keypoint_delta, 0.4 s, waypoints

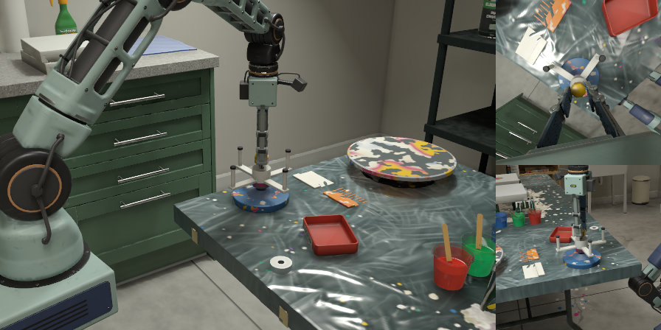R 36 468 1137, 0 100 0, -4 0 -100, 32. Camera 592, 0 40 91, 100 -1 0

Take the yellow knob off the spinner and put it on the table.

R500493500499501467501501531
